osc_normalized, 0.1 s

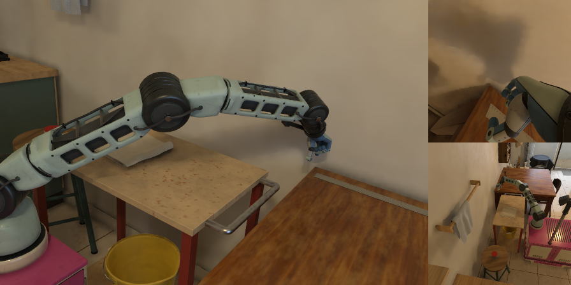R 948 -645 861, -1 -11 -99, 100 -7 0, 30, tips 13 10 91, 13 68 91, 5 37 62, -8 34 56, -18 33 50. Camera -99 -902 1304, 79 48 -38, 55 -83 10

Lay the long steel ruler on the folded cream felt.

[0.026, -0.063, -0.037, -0.016, 0.001, 0.029, 0.26, 0.000, 0.000, 0.000, 0.000, 0.000, 0.000, 0.000, 0.000, 0.000, 0.000, 0.000, 0.000, 0.000, 0.000, 0.000]
